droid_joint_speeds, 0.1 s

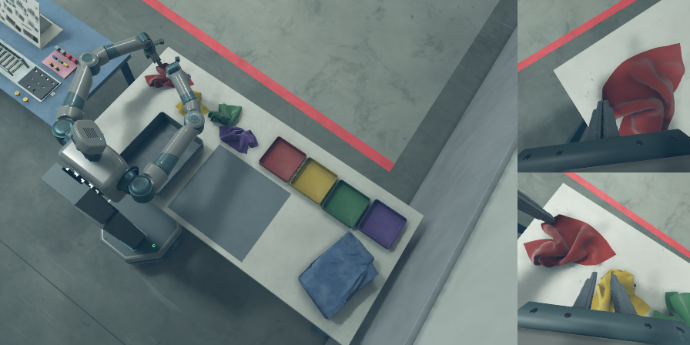R joints 84 -1 -86 62 73 -79 39, 743 119 903, 24 11 -97, 42 -91 0, 32. L joints 83 36 -95 56 91 -69 -5, 801 366 830, 16 -8 -98, -41 -91 0, 2. Torso joints 685. Base. Camera -104 -927 2976, 30 16 -94, 59 -81 5

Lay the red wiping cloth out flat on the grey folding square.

[0.00, 0.00, 0.00, 0.00, 0.00, 0.00, 0.00, 0.75, -0.01, 0.03, 0.01, 0.00, 0.00, 0.00, -0.02, 0.97, 0.000, 0.000, 0.000, 0.00]
